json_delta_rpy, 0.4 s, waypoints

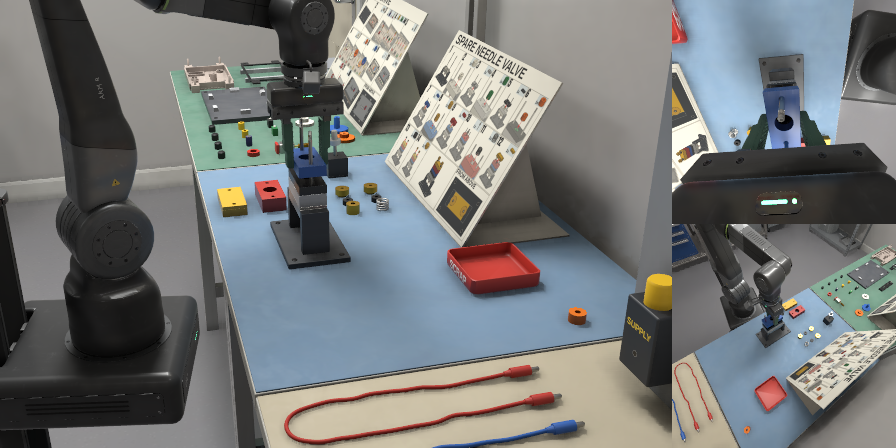R 365 99 150, 0 0 -100, -98 -20 0, 44. Base. Camera 363 -1150 598, 3 91 -41, 100 -4 -1

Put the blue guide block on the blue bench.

{"arm": {"position": {"x": 0.1, "y": 0.1, "z": 11.5}, "rotation": {"roll": 0.1, "pitch": -0.1, "yaw": 0.0}, "grip": 0.34}, "base": {"forward": 0.0, "left": 0.1, "turn_left": 0.0}}
